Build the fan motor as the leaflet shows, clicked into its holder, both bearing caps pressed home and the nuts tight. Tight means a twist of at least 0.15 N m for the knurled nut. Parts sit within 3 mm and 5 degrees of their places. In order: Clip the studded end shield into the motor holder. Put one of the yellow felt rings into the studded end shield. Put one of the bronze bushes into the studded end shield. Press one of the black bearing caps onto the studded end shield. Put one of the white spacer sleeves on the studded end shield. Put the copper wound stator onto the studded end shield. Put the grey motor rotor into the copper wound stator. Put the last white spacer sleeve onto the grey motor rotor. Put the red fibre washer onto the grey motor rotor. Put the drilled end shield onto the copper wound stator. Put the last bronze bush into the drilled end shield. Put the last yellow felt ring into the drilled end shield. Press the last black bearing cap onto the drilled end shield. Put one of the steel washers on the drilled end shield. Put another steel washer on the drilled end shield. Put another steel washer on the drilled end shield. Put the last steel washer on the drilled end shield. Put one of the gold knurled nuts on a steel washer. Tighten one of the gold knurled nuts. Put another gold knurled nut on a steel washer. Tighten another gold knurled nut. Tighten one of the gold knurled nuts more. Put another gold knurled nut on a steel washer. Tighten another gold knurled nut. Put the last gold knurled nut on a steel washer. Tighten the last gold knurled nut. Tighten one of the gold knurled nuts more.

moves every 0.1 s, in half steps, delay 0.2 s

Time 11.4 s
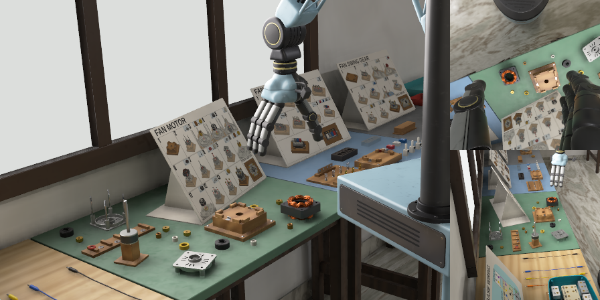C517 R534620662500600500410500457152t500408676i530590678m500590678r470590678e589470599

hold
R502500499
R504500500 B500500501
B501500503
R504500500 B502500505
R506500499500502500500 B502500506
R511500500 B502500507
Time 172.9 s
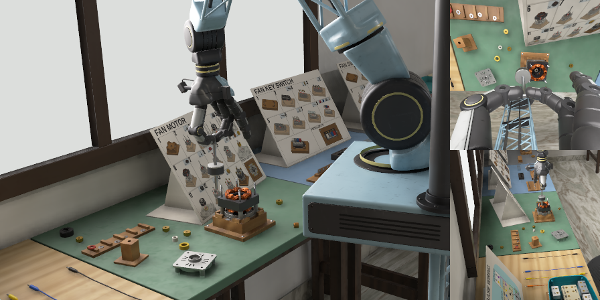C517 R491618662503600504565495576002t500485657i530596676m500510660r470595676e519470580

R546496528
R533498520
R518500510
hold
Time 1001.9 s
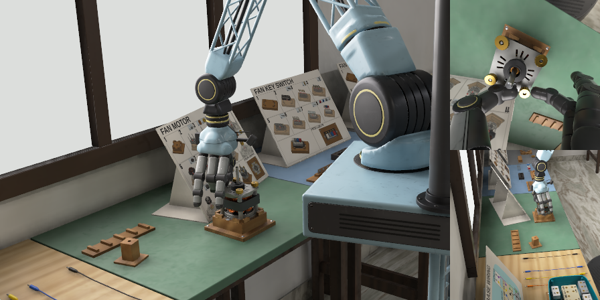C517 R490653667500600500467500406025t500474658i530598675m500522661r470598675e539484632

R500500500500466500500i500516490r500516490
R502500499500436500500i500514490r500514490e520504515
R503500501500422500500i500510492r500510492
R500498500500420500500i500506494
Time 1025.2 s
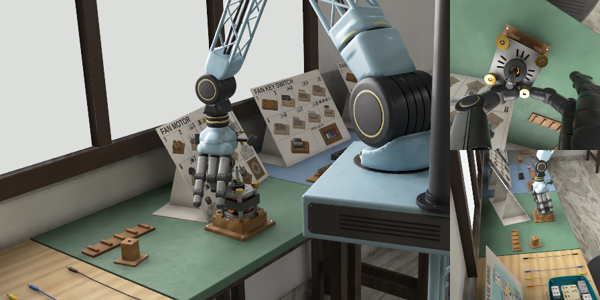C517 R490653667500600500468500405017t500478658i530596676m500518660r470603674e539485632

Rt500499500m500501500
Rt500497500i500505497m500504500r500504498
Rt500496500m500505500
Rt500497500i500507496m500503500r500505497
Rt500499500i500513492r500510493
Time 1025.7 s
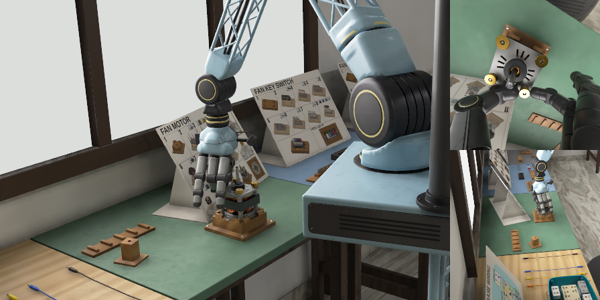C517 R490653667500600500468500405023t500475657i530600674m500522660r470606672e539485632

R502500499500494500500i500518489r500512491
R502500499500468500500i500516489r500508494
R500500500500440500500i500510493r500505496
R501500502500426500500i500506495r500505496
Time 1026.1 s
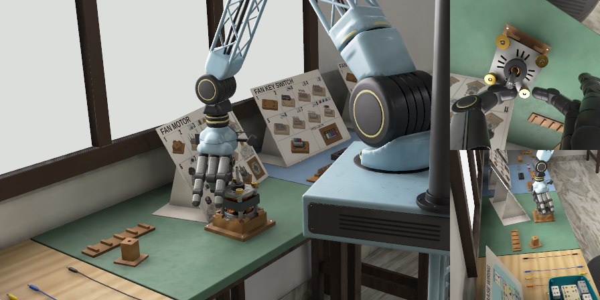C517 R490653667500600500473500404026t500474657i530615664m500523660r470614666e540485633

R501500502500422500500i500504497
R500500500500422500500r500505496
R500500500500430500500i500501499r500505496
R500500500500456500500r500505496
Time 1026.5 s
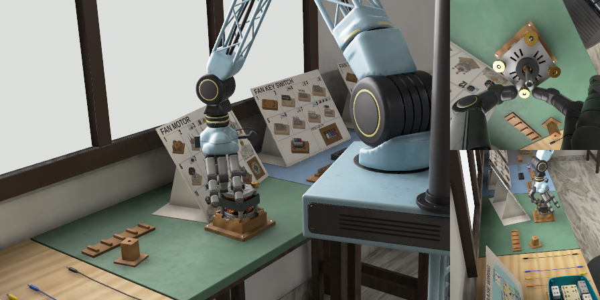C517 R490653667500600500528500404026t500474657i530624658m500523660r470617664e547487638

Ri500501499r500505495
Ri500503497r500504496
Rr500505496
Rt500502500i500502498m500498500r500505496
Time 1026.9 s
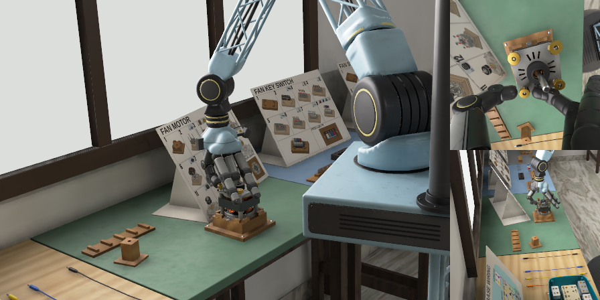C517 R490653667500600500553500415026t500474657i530622659m500523660r470620661e549488640

Rt500505500m500495500
Rm500495500
Rt500504500m500495500
Rt500498500m500495500
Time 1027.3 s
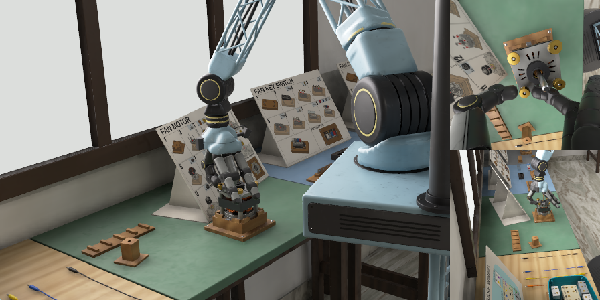C517 R490653667500600500552500415020t500477657i530622660m500520660r470624658e549488640

Rt500499500m500498499
Rt500502499i500500499m500495497r500499501
Rt500505497i500496503m500492495r500494505
R500500500500506500500t500506497i500493505r500491507
R500500500500532500500t500506498i500494504m500491496r500491507
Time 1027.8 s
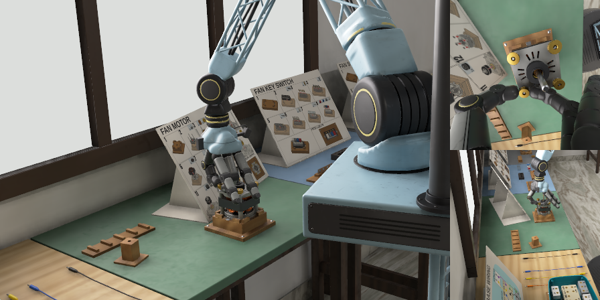C517 R490653667500600500552500415016t500478657i530619662m500517660r470623659e549488640

R500498500500560500500i500497502r500492506
R499498498500574500500i500499500r500492505
R500500500500578500500r500492505
R500500500500578500500r500493504
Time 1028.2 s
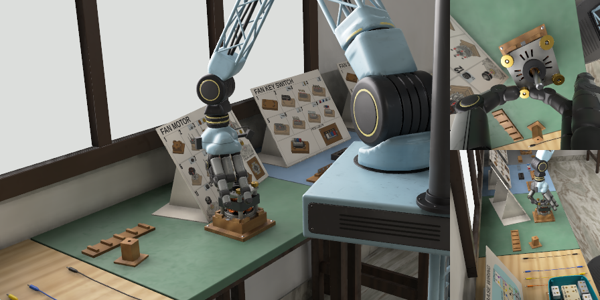C517 R490653667500600500517500401014t500479657i530606672m500516660r470610668e545486637

R500498500500572500500i500504497m500491496r500492504
R500498500500544500500
Rr500494503
Rr500494503
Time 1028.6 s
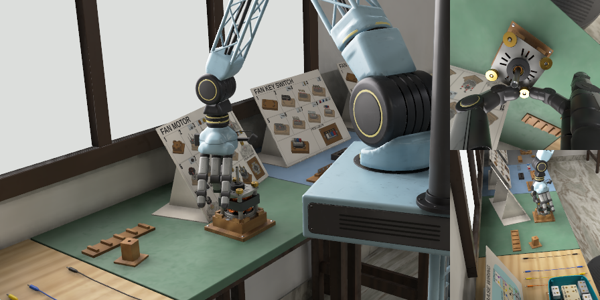C517 R490653667500600500470500405014t500479657i530602674m500517660r470602673e539485633

hold
Rt500504498i500505497m500493497r500498501
Rt500501499i500502499m500497499r500502499
Rt500499500i500501500m500501500
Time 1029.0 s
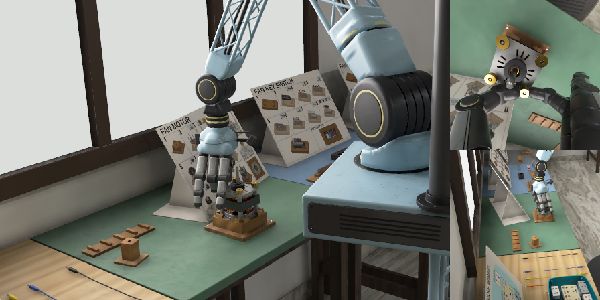C517 R490653667500600500469500405014t500479657i530602674m500517660r470596676e539485632

hold
Rt500499500i500499500
Rt500499500m500501500
Rt500497500i500504498m500504500r500506497
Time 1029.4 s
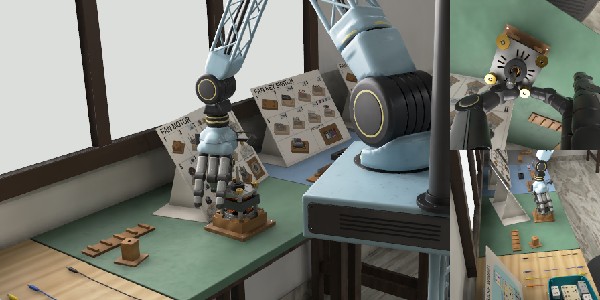C517 R490653667500600500469500405018t500478658i530602674m500518661r470597675e539485632

Rt500495500m500505499
Rt500497500i500506496r500508496
Rt500499500i500510493m500502500r500514491
R500500500500496500500i500507495r500516489
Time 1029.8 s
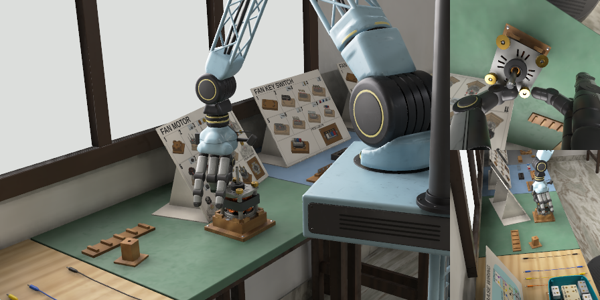C517 R490653667500600500469500405025t500474657i530606671m500523660r470604672e539485632

R500500500500468500500i500513490r500514489
R502500499500438500500i500507494r500510492
R502500499500426500500i500509493
R500500500500424500500i500507494r500503497e523508521
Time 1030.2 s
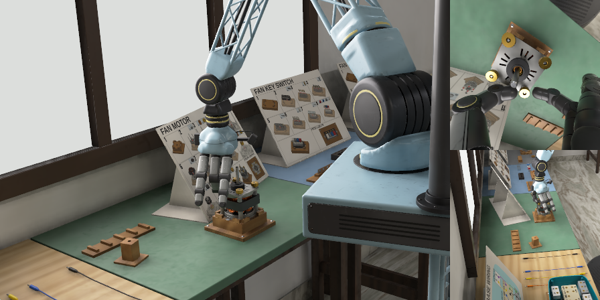C517 R490653667500600500492500400026t500474657i530617663m500523660r470621660e542485635

R497500499500422500500e523508522
R499500498500428500500r500501499
R503500501500456500500
R500500500
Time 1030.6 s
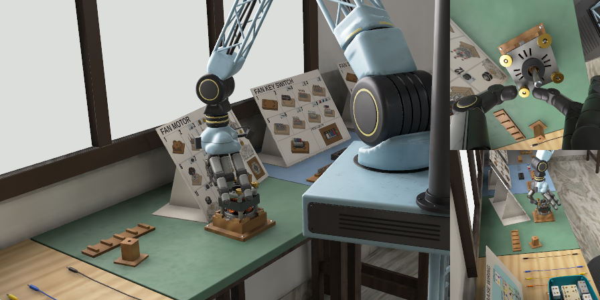C517 R490653667500600500547500412026t500474657i530624658m500523660r470624657e548487640

hold
hold
Rt500502500m500498500
Rt500505500m500495500
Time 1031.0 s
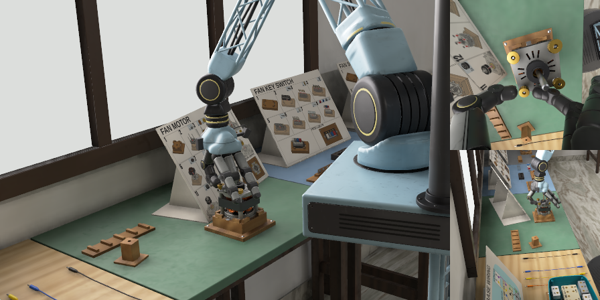C517 R490653667500600500552500415026t500474657i530624657m500523660r470624657e548487640

R500500500m500495500
Rm500495500
Rt500498500m500495500
Rm500498500
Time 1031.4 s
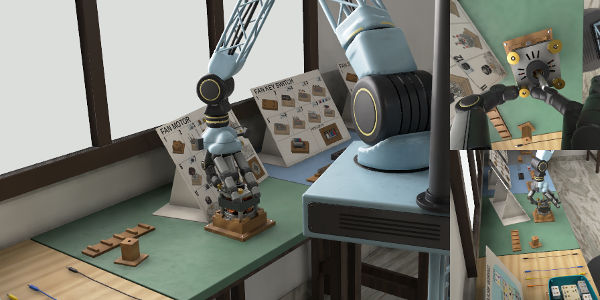C517 R490653667500600500552500415017t500478658i530624657m500519660r470624657e548487640

Rt500501499i500499501m500497498r500499501
Rt500504498i500494505m500494496r500495504
R500500500500504500500i500493506r500493506
R500500500500532500500t500503499i500492506m500496498r500492506
R500500500500562500500i500492506r500492506
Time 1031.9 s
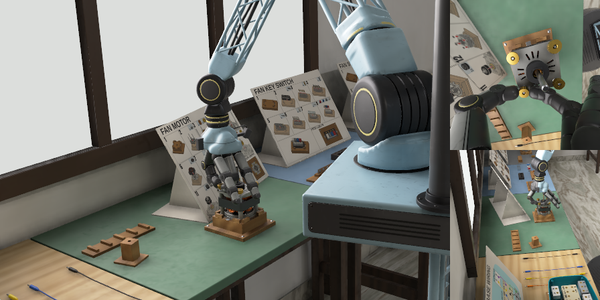C517 R490653667500600500551500414016t500478657i530620661m500516659r470620660e548487640

R498498501500574500500i500492506r500492506
R500498500500576500500t500503499i500492505m500495498r500492505
R500500500500578500500t500504499i500492505m500494498r500492505
R500500500500572500500i500492505m500492497r500492505
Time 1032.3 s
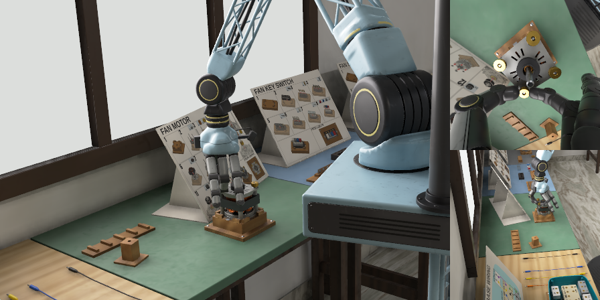C517 R490653667500600500502500400015t500478657i530610668m500517660r470610667e543486636

R500498500500544500500t500504498i500492505m500492496r500492504
Rt500505498i500493504m500491496r500492504
R501500502i500496502r500493504
Rt500506498m500490496r500495503
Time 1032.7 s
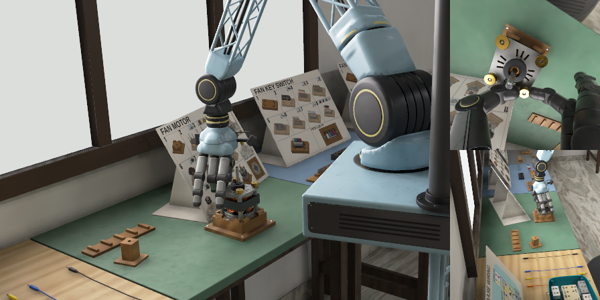C517 R490653667499600500468500405014t500479657i530600674m500516660r470600673e539485632

Rt500504499i500499500m500492497
R500500500500500500500t500501500i500501500m500497499r500501499
R500500500t500499500m500500499r500503498
hold
Rt500499499m500500499
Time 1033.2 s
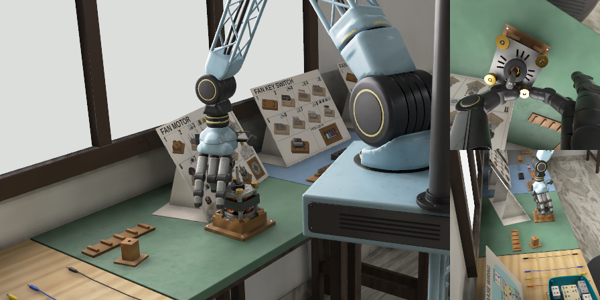C517 R490653667500600500468500405015t500479658i530600675m500517660r470597675e539485632

Rt500498500m500501500
Rt500496500m500503500
Rt500496500m500504500
Rt500498500i500501499r500502499
Ri500511493r500512493
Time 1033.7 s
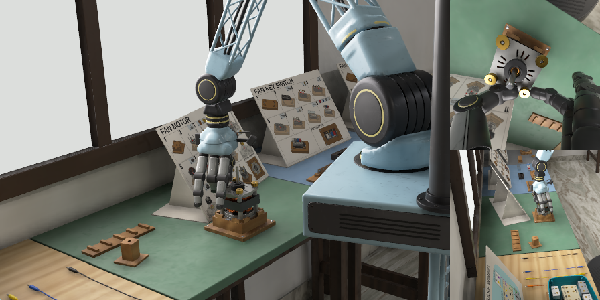C517 R490653667500600500468500405022t500475657i530600675m500521660r470599674e539485632

R500500500500494500500i500513491m500501500r500518489
R500500500500468500500i500515490m500501500r500517489
R500500500500440500500i500515489r500513491
R503498501500426500500i500512491
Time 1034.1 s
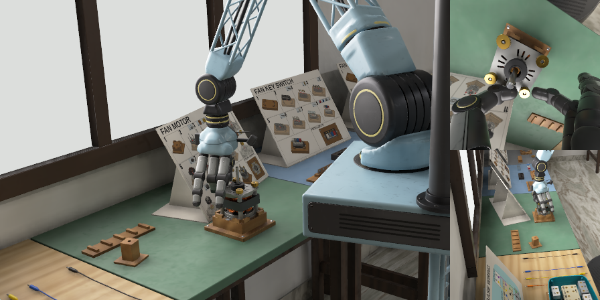C517 R490653667500600500478500402025t500474657i530612667m500522660r470615664e540485633

R502498499500422500500r500505496
R500500500500422500500i500503497
R500502500500430500500
R500500500500456500500i500501499r500501499
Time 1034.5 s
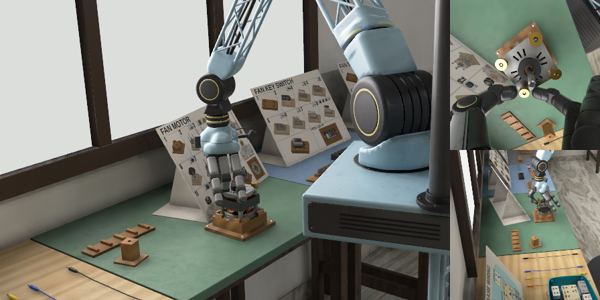C517 R490653667500600500535500406025t500474657i530624658m500523660r470623658e547487639

Ri500504496
Ri500504496
hold
Rt500502500i500503498m500498500
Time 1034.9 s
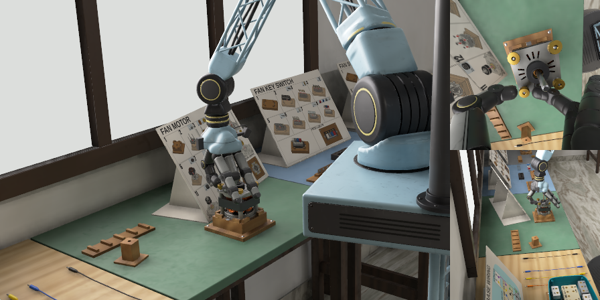C517 R490653667500600500553500415025t500474657i530622659m500523660r470624657e549488641

Rt500505500m500495500
hold
Rt500504500m500495500
Rt500498500m500495500
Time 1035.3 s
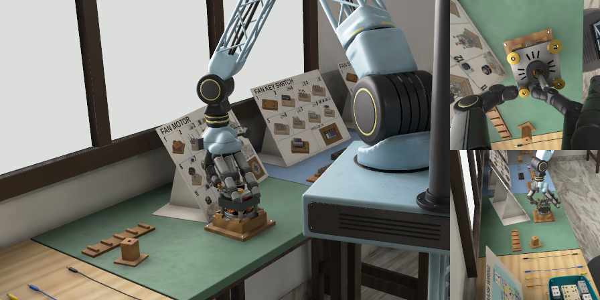C517 R490653667500600500552500415019t500477657i530624657m500519660r470624657e549488641

Rt500499500m500498499
Rt500502499i500495504m500495497r500495504
Rt500506497i500493506m500492495r500493506
R500500500500504500500i500492506r500492506
R500500500500532500500t500506498i500492506m500491496r500492506
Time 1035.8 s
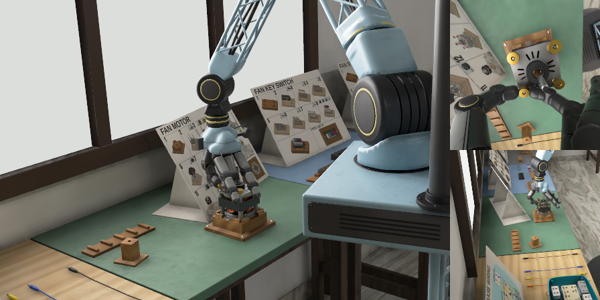C517 R490653667500600500552500415016t500478657i530621660m500517660r470620660e549488641

R500500500500562500500i500492506r500492506
R500500500500576500500i500492505r500492505
R501500502500576500500i500492505r500492505
R500500500500576500500i500492505r500492505e464490470
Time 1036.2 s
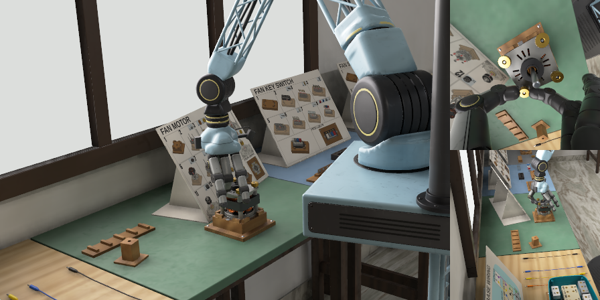C517 R490653667500600500516500401014t500479657i530611667m500516659r470611668e545486637

R500500500500572500500i500492505m500491496r500492505
R500500500500544500500i500492504r500492504
R500500500500514500500i500492504r500493504
Ri500494503r500494503
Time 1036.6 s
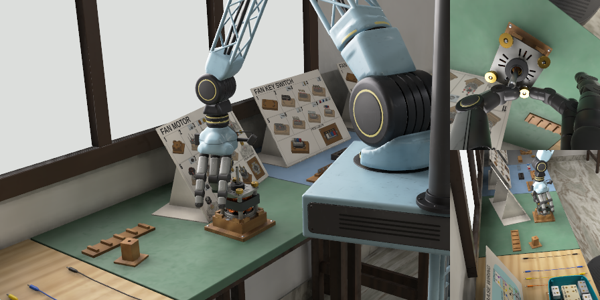C517 R490653667499600500469500405014t500479657i530601673m500517659r470601674e539485632

hold
Rt500504498m500493497r500498500
Rt500501499i500501499m500498499r500501499
Rt500499500i500502499m500501500r500503499
hold
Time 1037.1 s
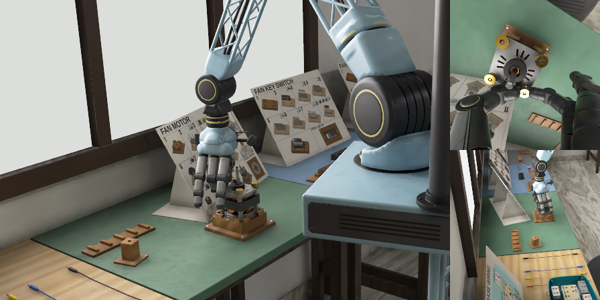C517 R490653667500600500469500405015t500479657i530596676m500517660r470595676e539485632

Rt500499500
Rt500499500m500501500
Rt500497500m500503500
Rt500496500m500504500
Ri500502499r500502499
Rt500499500i500514492r500514492
R502500499500496500500i500517490m500501500r500516490
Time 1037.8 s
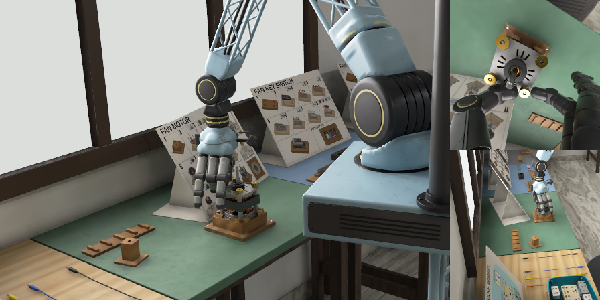C517 R490653667500600500469500405024t500475657i530597675m500522660r470598675e539485632

R502500499500468500500i500516490r500516489
R500500500500438500500i500513491r500514489
R501500502500426500500t500500501i500510492r500511492
R501500502500424500500i500507494
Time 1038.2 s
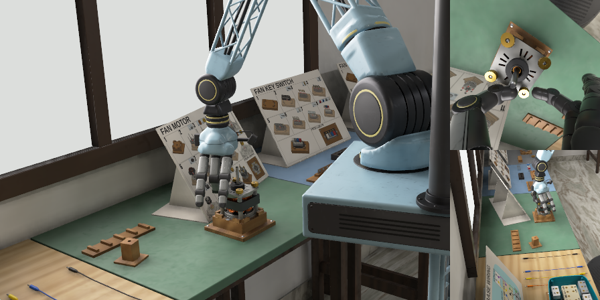C517 R490653667500600500492500400025t500474657i530617663m500523660r470617663e541485635

R500500500500424500500r500503498
R500500500500428500500r500501499
R500500500500456500500i500501499
hold
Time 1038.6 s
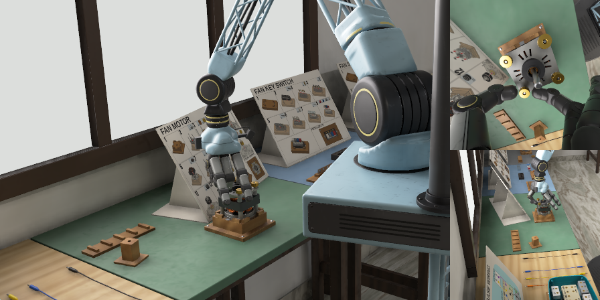C517 R490653667500600500547500412025t500474658i530624658m500523660r470624657e548488640

Rr500503497
R500500500500500500500
hold
hold
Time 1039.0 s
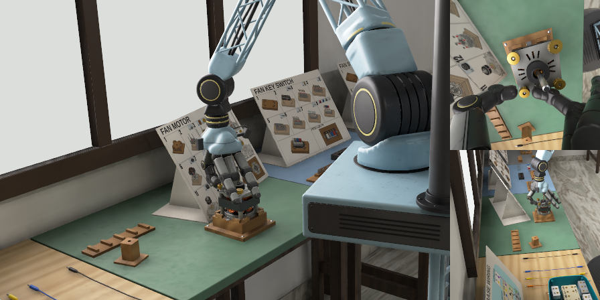C517 R490653667500600500552500415025t500474658i530624657m500523660r470622659e549488641

Rt500502500m500498500r500502498
Rt500505500m500495500
R499500498t500505500
Rt500504500m500495500r500503497
Rt500499500m500495500
